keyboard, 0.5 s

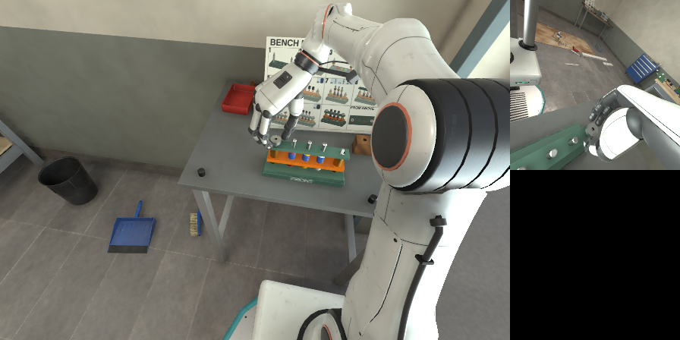R 61 466 495, 0 100 1, -90 0 -45, 36, tips 22 38 177, 34 95 178, 9 96 178, -14 57 94, -30 55 84. Base. Camera 597, 0 78 63, 100 0 0

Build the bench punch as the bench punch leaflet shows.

> x10 thumb 0 5 0 index 0 -3 0 middle 0 -6 -1
